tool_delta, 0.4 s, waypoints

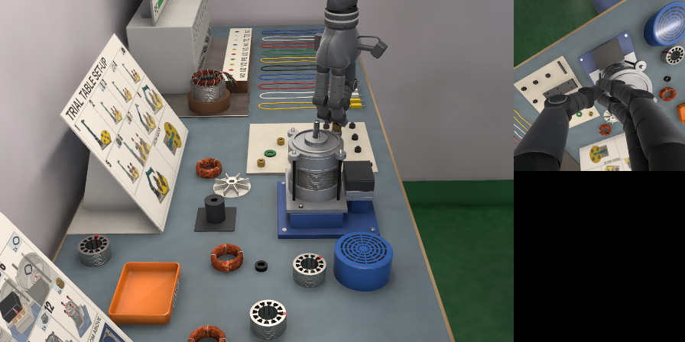R 141 529 1051, 0 100 0, -53 0 -85, 0, tips 0 -6 176, 15 6 178, -15 6 178. Base. Camera 727, -2 53 85, 100 3 0

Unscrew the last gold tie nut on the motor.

R500500507500500463500t500503498i500497498m500497499 B500500500
